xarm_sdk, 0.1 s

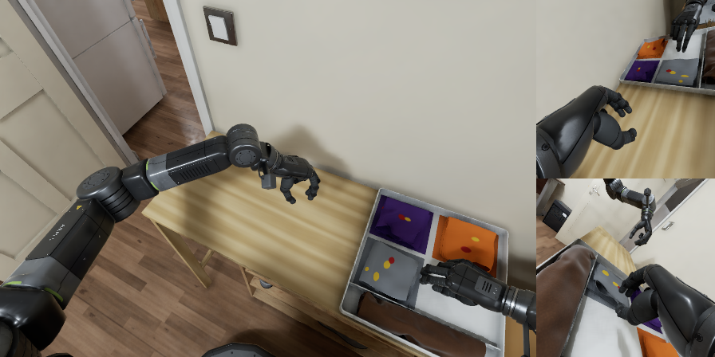R 524 -335 892, 16 46 -88, 7 88 47, 22, tips 15 28 125, 24 65 126, 6 66 125, -10 40 66, -21 39 59. L 557 19 978, -11 -19 -98, -74 68 -5, 29, tips 15 -24 124, 24 -68 126, 6 -69 125, -10 -40 66, -21 -39 60. Base. Camera 182 -123 1613, 50 31 -81, 47 -88 -5
right.set_servo_cartesian([523.8, -335.2, 892.3, 151.7, 6.0, 172.0])
right.set_gripper_position(195)
right.move_thumb(15.0, 28.5, 124.5)
right.move_index(23.8, 65.3, 125.6)
right.move_middle(6.3, 65.6, 125.0)
right.move_ring(-9.5, 39.9, 65.9)
right.move_little(-21.5, 38.8, 59.4)
left.set_servo_cartesian([557.4, 18.8, 978.0, -177.1, -12.0, -133.2])
left.set_gripper_position(260)
left.move_thumb(15.2, -24.5, 124.0)
left.move_index(23.9, -68.4, 125.7)
left.move_middle(6.0, -69.4, 125.3)
left.move_ring(-9.7, -40.1, 65.7)
left.move_little(-21.3, -39.1, 59.7)
base.move(0.0, 0.0, 0.0)

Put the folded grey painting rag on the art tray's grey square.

right.set_servo_cartesian([524.3, -338.3, 895.5, 152.7, 6.3, 171.6])
right.set_gripper_position(194)
right.move_thumb(14.9, 28.1, 124.4)
right.move_index(23.8, 65.5, 125.7)
right.move_middle(6.4, 65.4, 125.1)
right.move_ring(-9.5, 39.8, 65.9)
right.move_little(-20.9, 38.6, 59.2)
left.set_servo_cartesian([557.6, 19.0, 977.9, -177.1, -12.0, -133.2])
left.set_gripper_position(259)
left.move_thumb(15.2, -24.6, 124.0)
left.move_index(24.3, -69.0, 125.8)
left.move_ring(-9.7, -39.9, 65.2)
left.move_little(-21.0, -38.9, 59.0)
